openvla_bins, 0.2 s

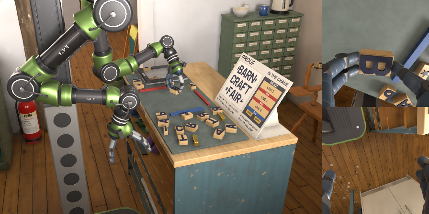R -118 176 1344, 27 83 49, 94 -33 3, 126, tips 0 -75 146, 12 74 147, -12 74 147. L 74 -95 1838, 1 89 45, 68 33 -66, 45, tips 0 32 145, 12 -31 146, -12 -31 146. Base. Camera 876, -1 -89 -47

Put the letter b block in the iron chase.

128 128 128 128 128 128 255 128 128 128 128 128 128 128 128 128 115 109 163 128 106 116 61 128 128 128 128 128 128 128 128 128 128 128 128
